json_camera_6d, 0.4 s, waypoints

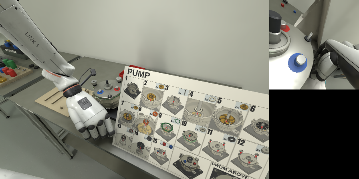R -132 176 522, 9 80 59, 72 36 -59, 19, tips 24 37 155, 24 95 156, 9 61 105, -14 57 94, -30 55 85. Camera 1321, -5 -77 -63
{"arm": {"position": [-0.132, 0.176, 0.522], "rotation": [0.688, -0.482, 0.542, 0.719, 0.359, -0.595], "gripper": 0.019, "thumb": [0.024, 0.037, 0.155], "index": [0.024, 0.095, 0.156], "middle": [0.009, 0.061, 0.105], "ring": [-0.014, 0.057, 0.094], "little": [-0.030, 0.055, 0.085]}}

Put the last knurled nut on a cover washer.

{"arm": {"position": [-0.132, 0.176, 0.522], "rotation": [0.688, -0.482, 0.543, 0.721, 0.361, -0.592], "gripper": 0.012, "thumb": [0.024, 0.042, 0.155], "index": [0.024, 0.090, 0.156], "middle": [0.009, 0.061, 0.105], "ring": [-0.014, 0.057, 0.094], "little": [-0.030, 0.055, 0.085]}}
